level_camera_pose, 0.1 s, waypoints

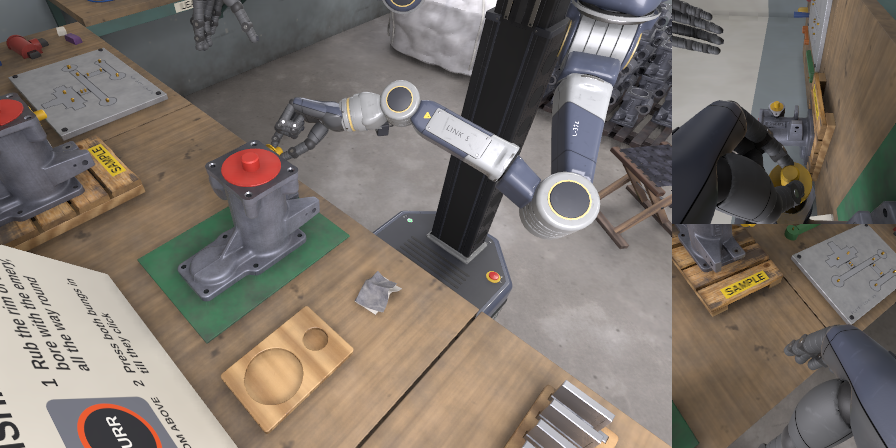R -204 333 782, 15 94 -31, -93 24 29, 96, tips 15 -12 123, 21 106 124, 4 106 125, -13 107 122, -28 104 102. L -103 474 634, -70 57 -42, 67 31 -68, 5, tips 16 -33 124, 16 -60 125, 7 -45 63, -10 -43 56, -22 -42 50. Camera 602, 0 73 68, 100 0 0
R449583445515594469407524529096t500500500i500500500m500500500r500500500l500500500 L474618409430557458567531432005t500500500i500500500m500500500r500500500l500500500

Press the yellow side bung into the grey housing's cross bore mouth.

L473619406423553465556531423000t502484495i503517494
